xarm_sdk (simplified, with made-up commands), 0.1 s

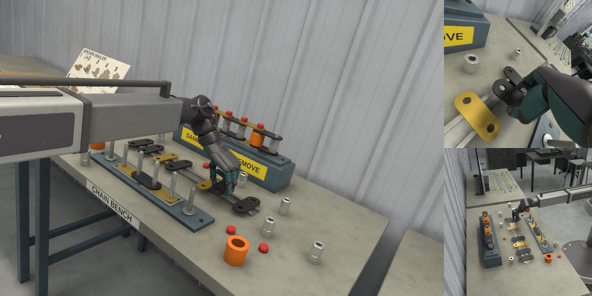R 815 -2 902, 7 3 -100, 37 -93 -1, 15, tips 17 23 123, 21 76 124, 6 28 74, -13 71 120, -28 85 105. Base. Camera 170 -496 1311, 73 59 -35, 68 -71 21
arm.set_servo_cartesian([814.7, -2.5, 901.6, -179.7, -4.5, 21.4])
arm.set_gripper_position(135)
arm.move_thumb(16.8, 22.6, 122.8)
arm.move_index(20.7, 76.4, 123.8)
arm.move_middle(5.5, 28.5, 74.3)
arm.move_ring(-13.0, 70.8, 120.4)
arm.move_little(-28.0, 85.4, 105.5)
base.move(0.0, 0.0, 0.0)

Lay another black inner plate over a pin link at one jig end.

arm.set_servo_cartesian([789.6, 0.1, 916.5, -179.6, -5.0, 35.4])
arm.set_gripper_position(3)
arm.move_thumb(16.4, 60.3, 106.5)
arm.move_index(20.4, 59.1, 121.8)
arm.move_middle(5.5, 28.5, 74.1)
arm.move_ring(-11.0, 52.7, 115.1)
arm.move_little(-27.9, 86.1, 105.5)
base.move(-0.1, 0.1, 0.0)
